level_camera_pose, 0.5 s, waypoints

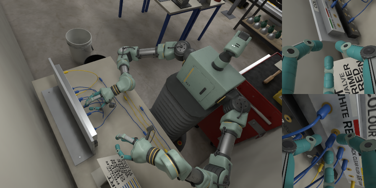R -121 832 437, -81 40 -43, -58 -62 52, 30, tips 0 -23 146, 20 11 147, -20 11 147. L 53 687 202, -71 55 44, 70 47 54, 26, tips 0 21 146, 19 -10 146, -18 -11 147. Base. Camera 1018, 17 83 54, 98 -20 0
R470708359419540457442438552030t500500500i500500500m500500500 L513672301429555544570547554026t500500500i500500500m500500500 B500500500

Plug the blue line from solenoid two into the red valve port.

R471709360418530451444438555030m501500500 L513672301429555544570547554027m499500500
